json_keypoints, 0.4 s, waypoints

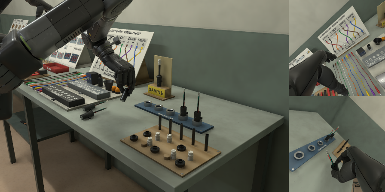R 460 -210 908, 5 -9 -99, 24 -97 10, 9, tips 15 30 124, 15 62 125, 7 45 63, -10 42 56, -22 42 51. L 439 362 1104, 0 0 -100, -100 0 0, 96, tips 15 12 123, 21 -106 124, 4 -106 125, -13 -107 122, -28 -104 102. Base. Camera -113 -926 1197, 64 70 -32, 74 -68 0
{"right": {"points": [453.4, -198.3, 1027.1, 456.3, -195.5, 906.3, 463.3, -223.7, 909.4], "thumb": [15.2, 29.6, 124.0], "index": [15.3, 62.2, 125.3], "middle": [6.9, 45.3, 62.6], "ring": [-10.3, 42.0, 56.1], "little": [-22.0, 41.9, 50.6]}, "left": {"points": [439.2, 362.1, 1223.7, 380.9, 362.1, 1103.8, 496.9, 362.1, 1103.5], "thumb": [15.0, 12.0, 123.1], "index": [21.1, -105.7, 124.2], "middle": [4.0, -106.2, 125.3], "ring": [-12.6, -106.9, 121.5], "little": [-28.1, -104.4, 102.2]}, "base": [0.0, 0.0, 0.000]}

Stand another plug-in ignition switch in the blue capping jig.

{"right": {"points": [458.0, -251.0, 1026.6, 513.0, -245.4, 919.7, 514.6, -265.3, 921.3], "thumb": [15.8, 38.7, 121.7], "index": [16.2, 53.0, 122.2], "middle": [6.9, 45.3, 62.5], "ring": [-10.5, 42.2, 56.0], "little": [-21.3, 41.0, 51.0]}, "left": {"points": [439.0, 361.9, 1223.9, 380.7, 361.9, 1104.1, 496.7, 362.0, 1103.8]}, "base": [0.0, 0.1, 0.000]}
